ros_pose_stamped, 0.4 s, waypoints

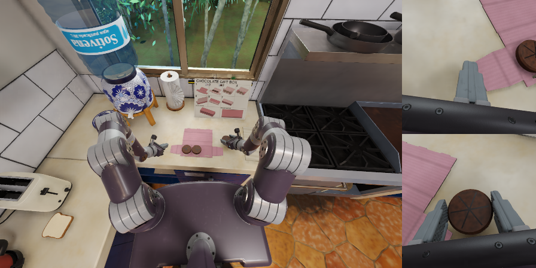R 497 -203 57, 68 35 -64, 46 -89 1, 65. L 470 221 41, 61 -43 -67, -58 -81 0, 0. Base. Camera 14 -3 864, 55 -2 -83, -4 -100 0
right_pose: {position: {x: 0.4972, y: -0.2034, z: 0.0572}, orientation: {x: -0.880, y: -0.217, z: -0.412, w: 0.096}}
right_gripper: {position: 0.0654}
left_pose: {position: {x: 0.4699, y: 0.2211, z: 0.0410}, orientation: {x: 0.870, y: -0.278, z: 0.387, w: 0.123}}
left_gripper: {position: 0.0000}
base: {forward: 0.0000, left: 0.0000, turn_left: 0.000}

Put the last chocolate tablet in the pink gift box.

right_pose: {position: {x: 0.4578, y: -0.1069, z: 0.0481}, orientation: {x: -0.837, y: -0.344, z: -0.394, w: 0.161}}
right_gripper: {position: 0.0552}
left_pose: {position: {x: 0.4699, y: 0.2210, z: 0.0410}, orientation: {x: 0.870, y: -0.278, z: 0.387, w: 0.123}}
base: {forward: 0.0000, left: -0.0001, turn_left: 0.000}
